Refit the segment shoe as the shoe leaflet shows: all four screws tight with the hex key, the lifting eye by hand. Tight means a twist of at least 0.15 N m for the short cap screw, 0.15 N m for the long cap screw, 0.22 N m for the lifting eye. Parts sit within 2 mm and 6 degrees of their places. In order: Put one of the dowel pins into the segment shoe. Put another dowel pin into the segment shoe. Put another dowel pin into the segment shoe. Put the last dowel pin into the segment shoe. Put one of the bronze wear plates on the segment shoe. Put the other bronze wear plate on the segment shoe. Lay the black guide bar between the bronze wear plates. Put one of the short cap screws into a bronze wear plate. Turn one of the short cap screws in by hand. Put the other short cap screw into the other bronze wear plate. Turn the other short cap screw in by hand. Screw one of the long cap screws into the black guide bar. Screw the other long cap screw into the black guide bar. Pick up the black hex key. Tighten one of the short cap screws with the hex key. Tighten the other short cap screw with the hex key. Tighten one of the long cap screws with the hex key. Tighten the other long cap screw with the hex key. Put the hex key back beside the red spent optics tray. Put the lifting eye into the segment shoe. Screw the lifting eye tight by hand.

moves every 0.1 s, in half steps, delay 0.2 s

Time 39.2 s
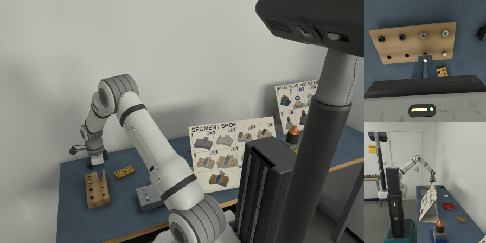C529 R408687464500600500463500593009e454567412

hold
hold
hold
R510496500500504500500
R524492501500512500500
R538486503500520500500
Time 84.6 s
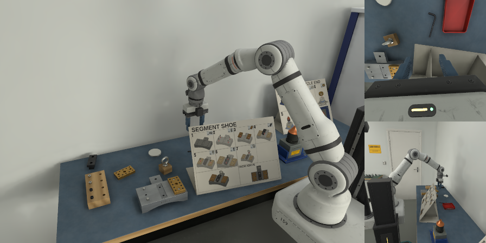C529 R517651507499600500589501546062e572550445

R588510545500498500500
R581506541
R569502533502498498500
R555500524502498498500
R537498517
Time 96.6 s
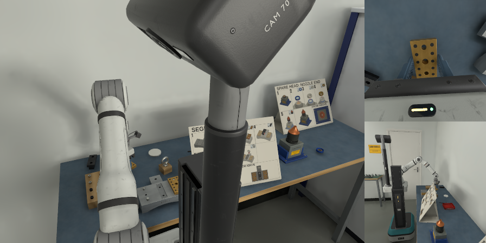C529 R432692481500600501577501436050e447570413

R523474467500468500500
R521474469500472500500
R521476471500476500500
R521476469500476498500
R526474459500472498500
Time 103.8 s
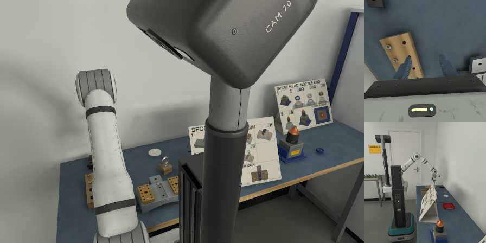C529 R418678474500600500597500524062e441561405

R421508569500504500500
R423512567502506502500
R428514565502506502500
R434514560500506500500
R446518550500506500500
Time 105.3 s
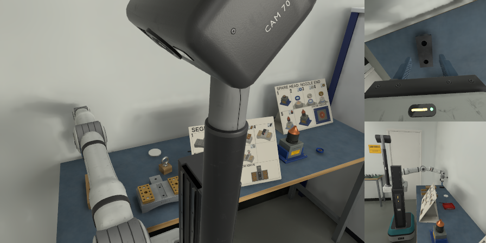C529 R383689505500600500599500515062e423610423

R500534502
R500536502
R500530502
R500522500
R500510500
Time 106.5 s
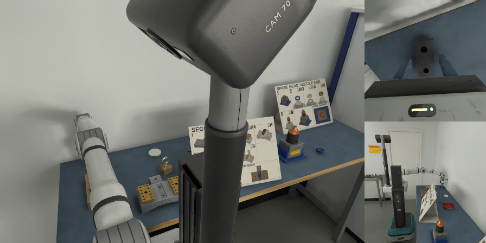C529 R383699505500600500599500516056e422617424

R500500500500500500460
R500500500500500500490
R500500500500500500490
R500496500500500500490
R500482500
R500466500
R500458500
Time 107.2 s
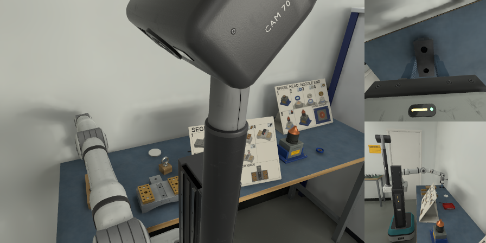C529 R383699505500600500599500516038e422617424

R500460500
R500476500
hold
hold
hold
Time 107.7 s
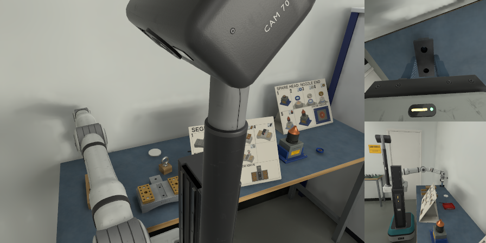C529 R383692505500600500599500516038e423612423

R512492492500498500500
R527488483500496500500
R543482474502496500500
R555480464500496500500
R570476457500494500500
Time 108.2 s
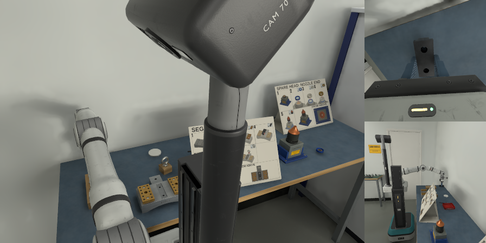C529 R386691504500600500599500517038e424606422

R582472451500494500500
R586470447500494500500
R588470447500494498500
R588472449500494498500
R590472449498494500500
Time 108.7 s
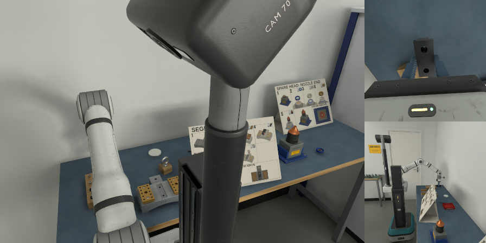C529 R405686492499600501598500522038e434580416

R590474449498494500500
R590474449500496500500
R590476449500496500500
R592478449500496498500
R592480449500496498500
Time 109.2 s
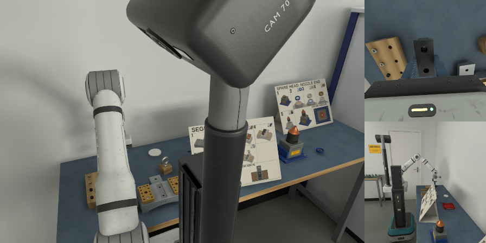C529 R429679477499600501596500527038e447561407

R590482449500494500500
R590486445
R590490443498496500500
R584500441498494498500
R578508441500494498500
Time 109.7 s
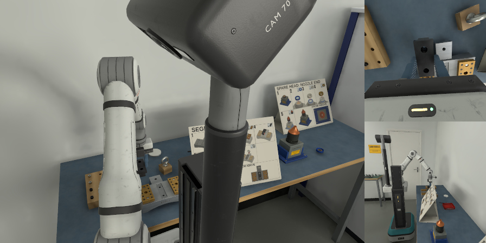C529 R456675461499600502595500532038e460550397

R568514444500494500500
R558516454500496500500
R541524467
R525532479500498498500
R510532488
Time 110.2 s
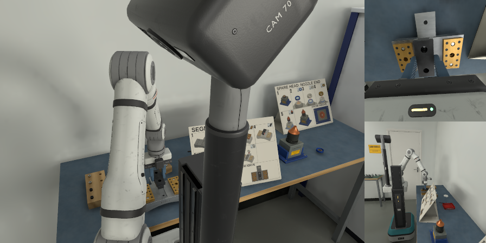C529 R474678448499600502593500536038e470545391

R502524494
R500510500
hold
R500496500
hold
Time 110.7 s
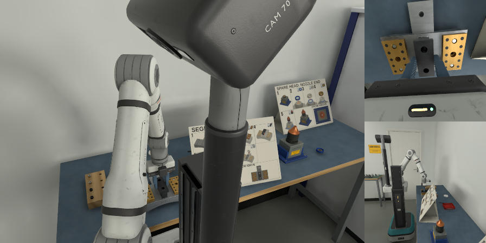C529 R477686445500600502593500537038e472548394

hold
R500502500
R498506498500500502500
R498508498
R500506498
R500506500
R500506500
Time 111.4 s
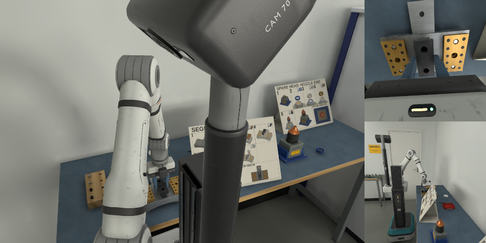C529 R477687445499600502593500537038e472549395

R500504500
R500502500500500500500
hold
hold
R500496500500500500500
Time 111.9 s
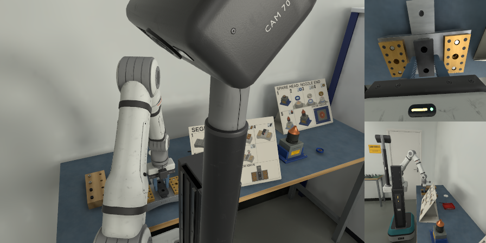C529 R477689445499600501593500537038e472550397

hold
hold
hold
R500500500500500500512
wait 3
R500498498
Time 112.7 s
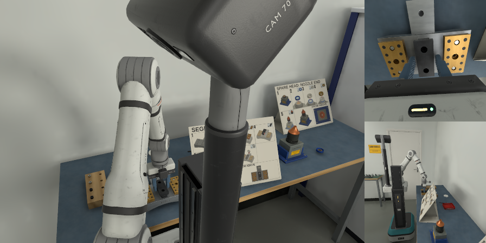C529 R477689445499600501593500537049e472550397

R498486498
R498472498502500500481
R492466500502496500500
R486468501500492500500
R476478503500486500500
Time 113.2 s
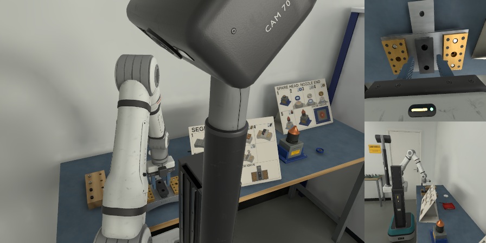C529 R477685444499600501593500537047e472548394

R470486505500482500500
R468490503498478500500
R470490505500474500500
R476494503500472500500
R480498503500470500500
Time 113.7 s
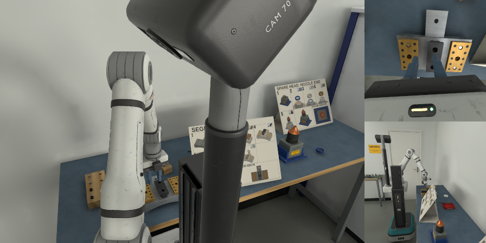C529 R470680445499600501586500552031e468546391

R474498505500468500500
R460498507500464500500
R442498508500462500500
R427498513500464500500
R415496515500464500500
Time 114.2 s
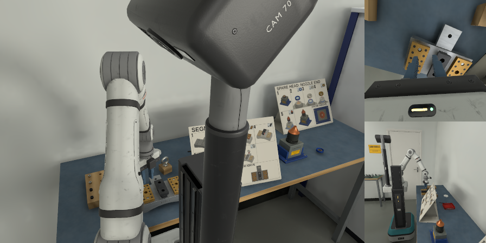C529 R461679447499600501566500575031e464546391

R407496517500462500500
R403496516500462500500
R403496518500464500500
R407498517500464502500
R411498515500462502500
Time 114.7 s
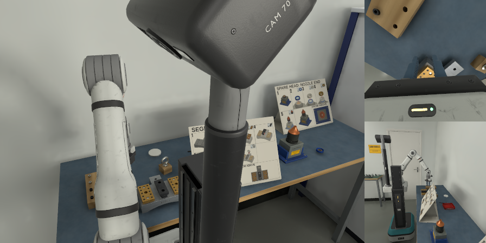C529 R437678452500600500536500593031e453548393

R419498513500462500500
R425498513500462500500
R432498512500464502500
R436498512502464502500
R440498510502464500500
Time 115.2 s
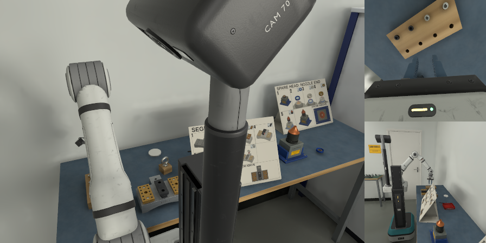C529 R415678456500600500501500600031e441553395

R444498508500466500500
R452498508500470500500
R462502507500476500500
R472512505500482500500
R480522503500488500500
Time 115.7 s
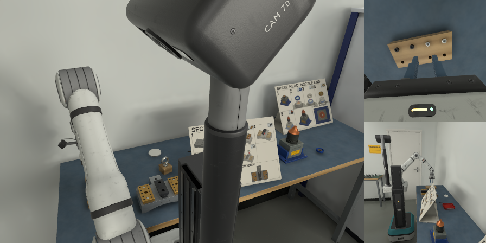C529 R401678458500600500473500596031e433557396

R490528502
R496526500500498502500
R500516500
hold
hold
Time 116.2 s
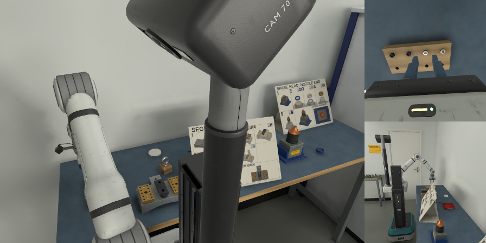C529 R396683459499600499463500593031e430561399

hold
R500510500
R500524500502500498500
R500532500
R500534500
R502530500
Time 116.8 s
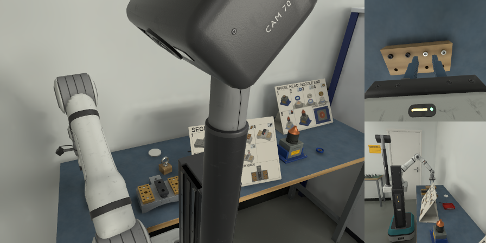C529 R397686459500600500463500593031e429563400

R500522500
hold
R500502500
R500500500500500500469
R500500500
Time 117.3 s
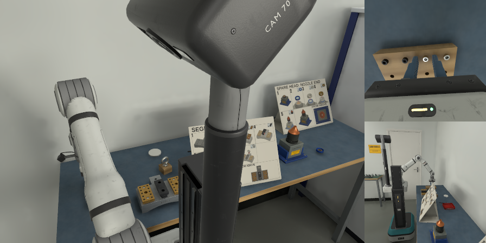C529 R397693459500600500463500593031e427566403

hold
hold
hold
hold
R500498500
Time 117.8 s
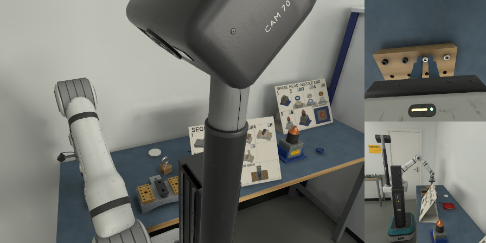C529 R397693459500600500463500593012e427566403

R500488500
R500476500
R500468500
R500466500
R500470500
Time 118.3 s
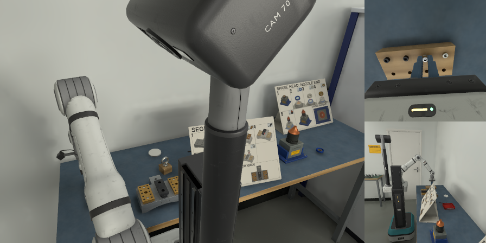C529 R397689459500600500463500593011e428565402

R500478500
R500490500
hold
hold
R514494497500494498500
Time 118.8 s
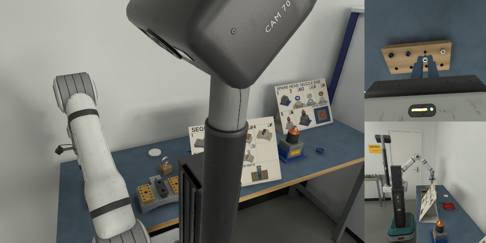C529 R397684459500600500463500593011e429561399

R530490495500488498500
R546484492500482500500
R558482490500478500500
R571478487500474500500
R579476485500470500500
